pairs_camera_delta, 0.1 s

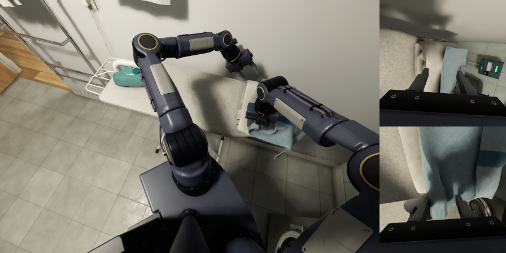R 289 -6 666, 16 48 86, 94 19 -28, 56. L 294 -257 755, 73 42 54, 64 -14 -76, 62. Camera 1584, 0 -44 -90

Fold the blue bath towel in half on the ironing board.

R: position x=-2 y=+0 z=+1 rotation rx=-0.1 ry=+0.0 rz=+0.0 grip=-40 | L: position x=+0 y=+0 z=+0
